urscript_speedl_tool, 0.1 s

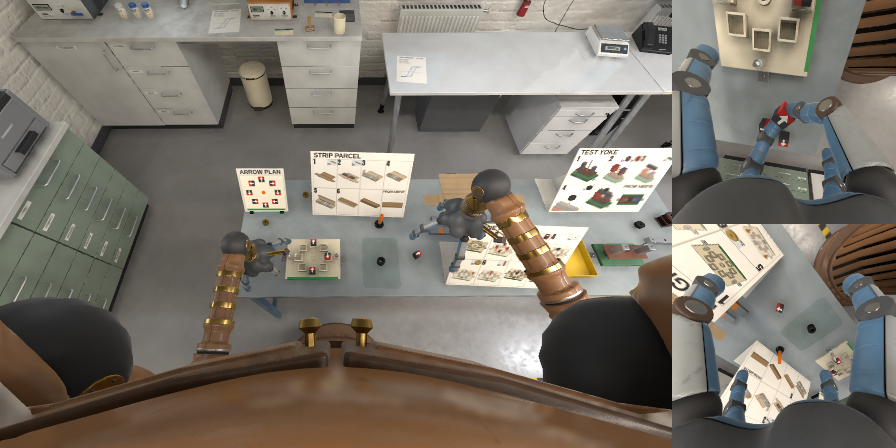R 363 809 365, 0 100 0, -100 0 0, 195, tips 0 -110 179, 109 0 179, 0 109 179, -109 0 179. L -262 1000 331, 10 99 12, 78 0 -63, 18, tips 0 19 178, 116 0 177, 0 -19 178, -116 0 177. Base. Head 0 63. Camera 1105, 0 89 45, 100 0 0

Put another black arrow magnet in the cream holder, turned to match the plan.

speedl(in_tool([0.000, 0.000, 0.000, 0.00, 0.00, 0.00]), a=5) # right
rq_move(0) # right
set_thumb([0.000, 0.000, 0.000]) # right
set_index([0.000, 0.000, 0.000]) # right
set_middle([0.000, 0.000, 0.000]) # right
set_ring([0.000, 0.000, 0.000]) # right
speedl(in_tool([0.098, 0.024, 0.013, -0.10, -0.01, 0.67]), a=5) # left
rq_move(251) # left
set_thumb([0.000, 0.000, 0.000]) # left
set_index([0.000, 0.000, 0.000]) # left
set_middle([0.000, 0.000, 0.000]) # left
set_ring([0.000, 0.000, 0.000]) # left
set_base([0.000, 0.000, 0.00])
set_head([0.00, 0.00])
